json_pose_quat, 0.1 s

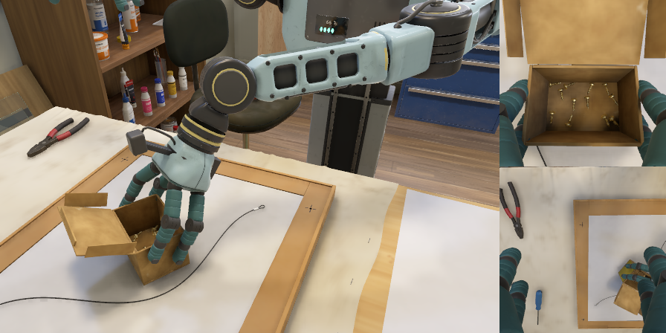R 449 -350 318, 0 0 -100, 0 100 0, 112, tips 19 -66 131, 19 66 131, -19 66 131, -19 -66 131. L 637 -157 67, 49 -32 -82, -55 -84 0, 95, tips 19 56 133, 19 -55 133, -19 -56 133, -19 57 133. Camera 939 115 437, -76 -32 -57, -39 92 0
{"right": {"position": [0.449, -0.350, 0.318], "rotation": [0.000, -0.001, -1.000, -0.001], "gripper": 0.112, "thumb": [0.019, -0.066, 0.131], "index": [0.019, 0.066, 0.131], "middle": [-0.019, 0.066, 0.131], "ring": [-0.019, -0.066, 0.131]}, "left": {"position": [0.637, -0.157, 0.067], "rotation": [0.086, 0.913, -0.273, 0.292], "gripper": 0.095, "thumb": [0.019, 0.056, 0.133], "index": [0.019, -0.055, 0.133], "middle": [-0.019, -0.056, 0.133], "ring": [-0.019, 0.057, 0.133]}}

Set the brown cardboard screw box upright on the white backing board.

{"left": {"position": [0.637, -0.157, 0.066], "rotation": [0.084, 0.913, -0.273, 0.290], "gripper": 0.097, "thumb": [0.019, 0.058, 0.133], "index": [0.019, -0.057, 0.133], "middle": [-0.019, -0.058, 0.133], "ring": [-0.019, 0.059, 0.133]}}
